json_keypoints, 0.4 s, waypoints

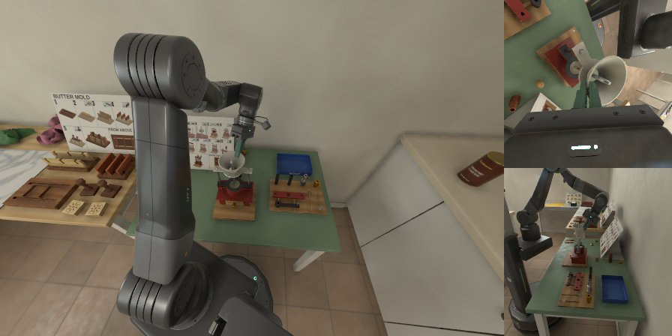R 148 -459 285, 0 52 -85, 0 85 52, 4. Base. Head -61 50. Camera -133 -70 776, 31 -56 -77, -88 -48 0
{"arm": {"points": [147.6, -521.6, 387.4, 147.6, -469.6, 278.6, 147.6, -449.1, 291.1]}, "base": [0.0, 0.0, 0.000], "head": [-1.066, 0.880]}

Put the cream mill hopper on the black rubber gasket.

{"arm": {"points": [147.6, -522.2, 378.1, 147.3, -468.2, 270.5, 147.3, -451.1, 281.0]}, "base": [0.0, 0.1, 0.000]}
